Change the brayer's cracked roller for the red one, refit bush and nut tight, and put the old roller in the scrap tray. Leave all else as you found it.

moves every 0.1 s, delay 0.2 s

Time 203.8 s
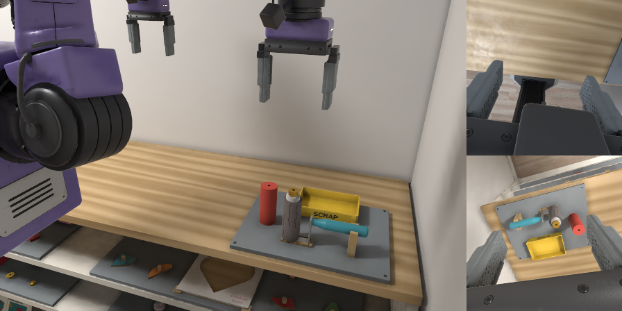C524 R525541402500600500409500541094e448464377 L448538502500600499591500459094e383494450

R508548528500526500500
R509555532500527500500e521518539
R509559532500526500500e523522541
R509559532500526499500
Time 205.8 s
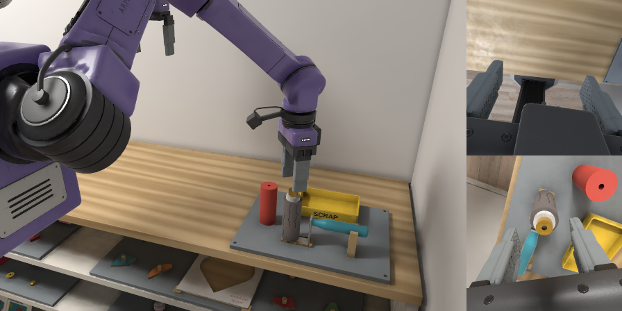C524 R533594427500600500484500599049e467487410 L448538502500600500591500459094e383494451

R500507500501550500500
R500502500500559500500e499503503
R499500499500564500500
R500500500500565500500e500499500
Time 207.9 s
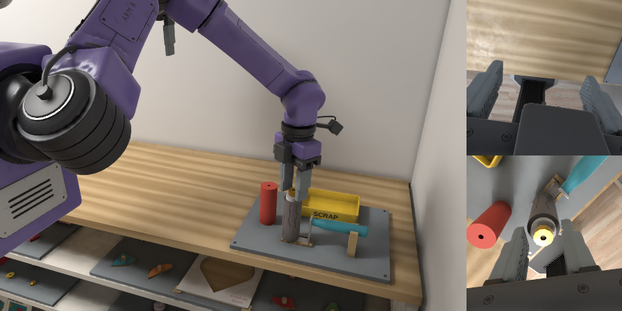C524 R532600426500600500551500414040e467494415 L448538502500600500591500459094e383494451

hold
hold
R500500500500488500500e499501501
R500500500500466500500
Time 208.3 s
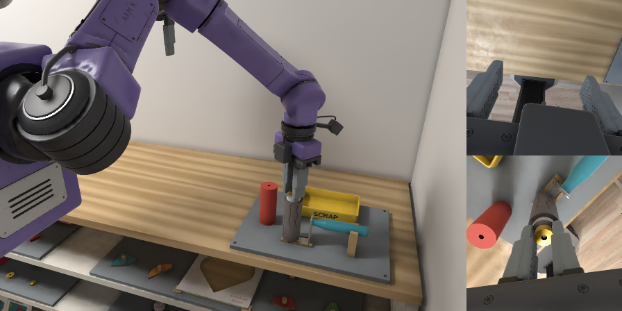C524 R532600426500600500551500414021e467493415 L448538502500600499591500459094e383494451

R500500500500444500500
R499500501500431500500
R499500500500427500500e508491492
R499500501500425500500
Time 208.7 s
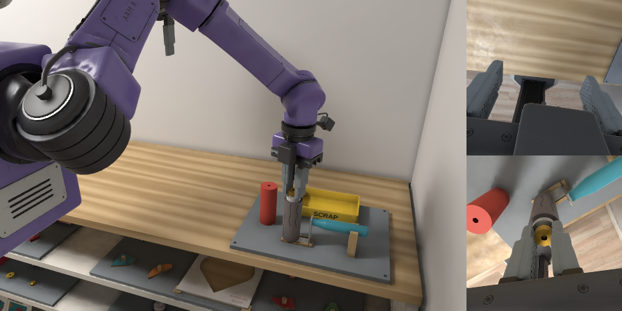C524 R532600426500600500580500440020e467493414 L448538502500600499591500459094e383494451

R499500501500425500500
R499500501500425500500
R500500500500425500500
R500500500500425501500e515490486
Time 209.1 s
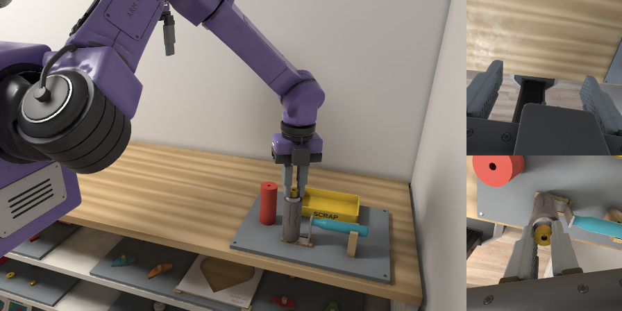C524 R533600426501600500598499518020e470490412 L448538502500600500591500459094e383494451

R500500500500425501500
R500500500500426501500
R499500500500426500500
R499500500500426500500
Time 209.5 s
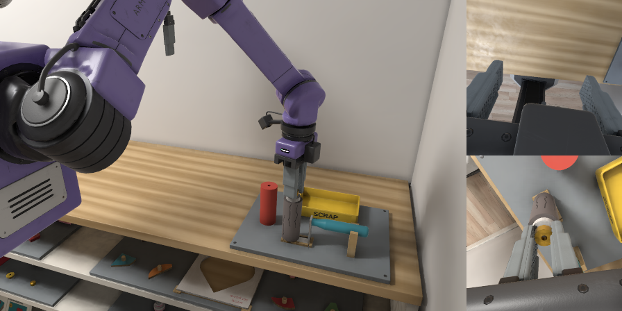C524 R533600427500600500552500585019e475486407 L448538502500600500591500459094e383494451

R499500500500425500500
R500500500500425501500
R500500500500425501500e521495480
R500500500500425501500
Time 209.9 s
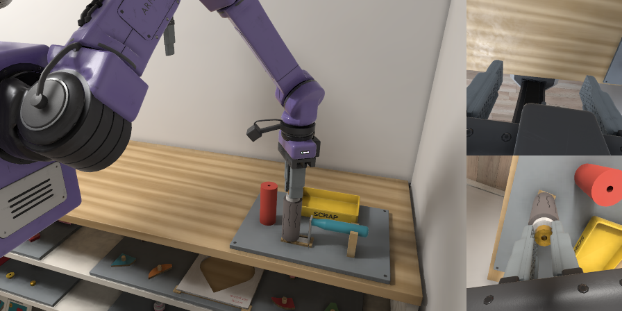C524 R533600427500600500472500596019e481483401 L448538502500600499591500459094e383494451

R500500500500426500500
R500500500500426500500
R500500500500426500500
R500500500500425500500
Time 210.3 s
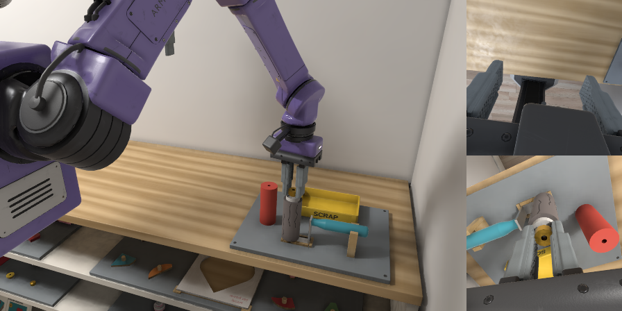C524 R532600428500600500410500543019e488481394 L448538502500600499591500459094e383494451

R500500500500425500500
R500500500500426500500
R500500500500426500500
R500500500500426500500
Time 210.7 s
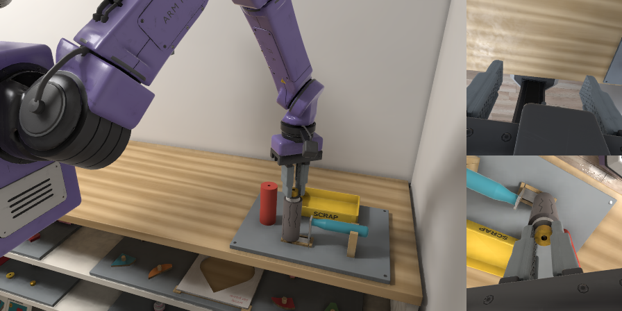C524 R532600427500600500408500462019e495481385 L448538502500600499591500459094e383494451

R500501500500426500500
R500501500500426500500
R500501500500426500500
R500501500500425500500
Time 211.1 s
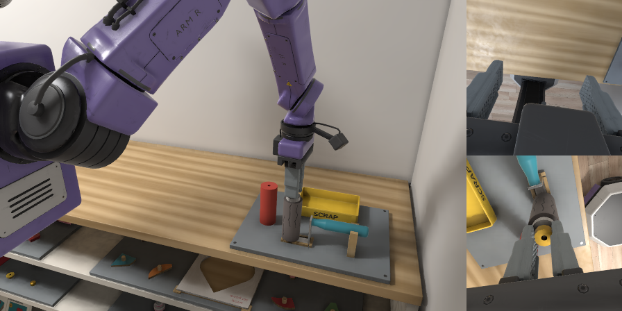C524 R531600427500600499466500406019e503484376 L448538502500600499591500459094e383494451

R500501500500425500500
R500501500500425501500
R500501500500438501500
R500501500500461500500
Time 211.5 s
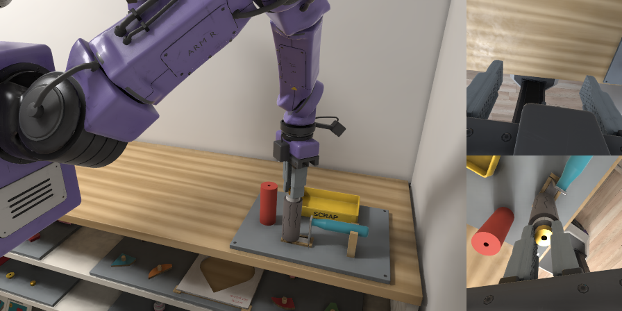C524 R532599426501600500547499412019e511489367 L448538502500600500591500459094e383494451

R499501500500482500515
hold
hold
hold
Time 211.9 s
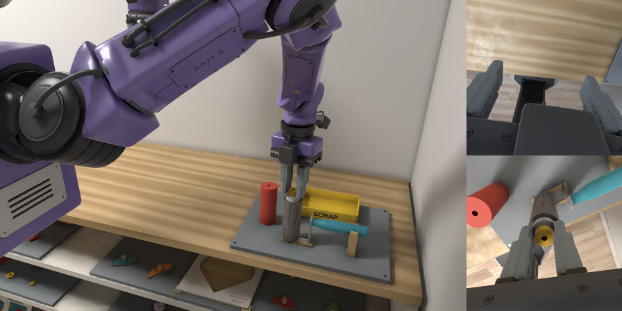C524 R532600426501600500581499441034e515494362 L448538502500600500591500459094e383494451

R500500500500513500500
R500500500500535500500
R500500500500556500500
R500499500500568500500
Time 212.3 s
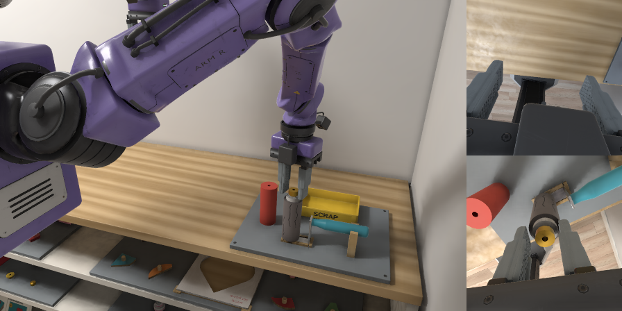C524 R532600426501600500577499436034e515494362 L448538502500600500591500459094e383494451

R500499501500573500500
R500499500500574500500
R500499500500575500500
R500500500500574500500
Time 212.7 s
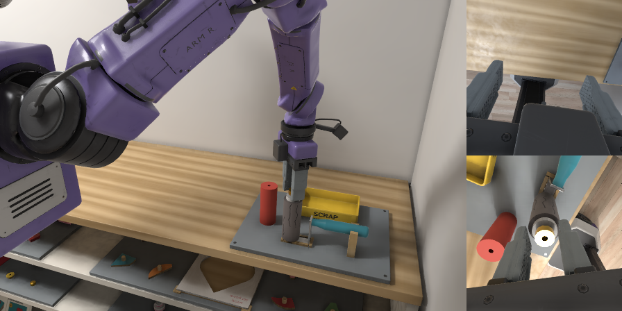C524 R531600426500600499514499401034e510488369 L448538502500600500591500459094e383494451

R500500500500574500500
R500500500500574500500
R500499500500575500500
R500499500500574500500
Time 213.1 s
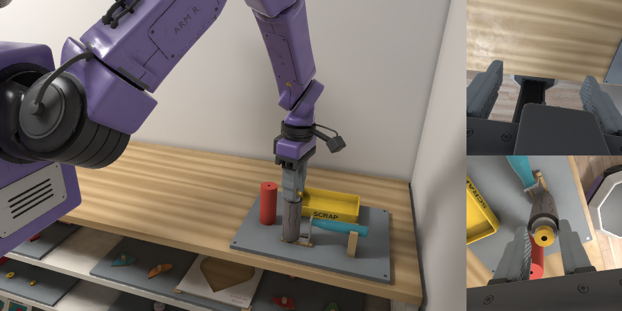C524 R531600427500600500436500423034e502483378 L448538502500600500591500459094e383494451

R500500500500574500500
R500500500500574500500
R500500500499575500500
R500500500499574500500
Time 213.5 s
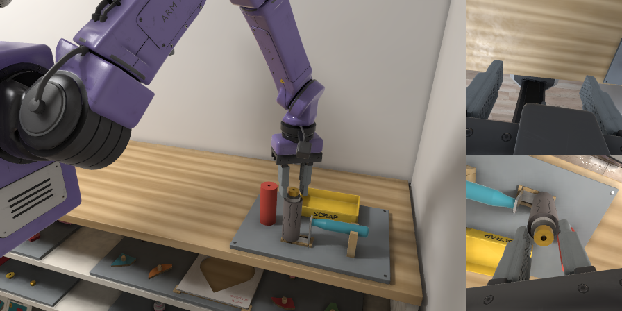C524 R532600428500600500400500496034e494481387 L448538502500600500591500459094e383494451

R500499501500574500500
R500500500500574500500
R500499500500574500500
R499500500500574500500
